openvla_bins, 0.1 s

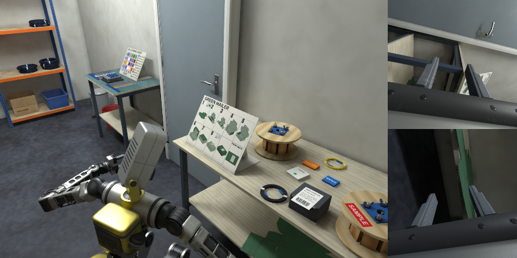R 257 777 1357, 60 -16 79, 12 -95 -28, 59. L -416 189 1707, 80 -29 52, -2 -89 -45, 50. Base. Camera 1620, -2 -89 -46

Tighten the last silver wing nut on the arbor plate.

132 123 131 135 131 124 142 128 128 128 128 128 128 116 128 128 128
